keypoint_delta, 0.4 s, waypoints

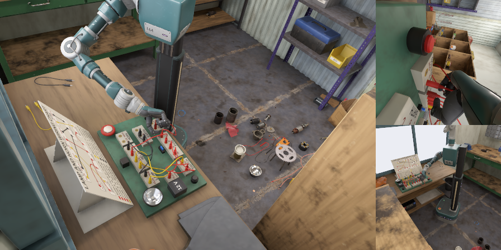R 18 942 786, 45 47 -76, 88 -6 48, 9, tips 18 30 107, 18 64 108, 7 44 74, -10 40 66, -21 39 60. Base. Camera 1791, 10 74 67, 99 -14 0

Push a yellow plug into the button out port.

R499420507479534516480536515t500499500i500500500m500500500r500500500l500500500 B500500500
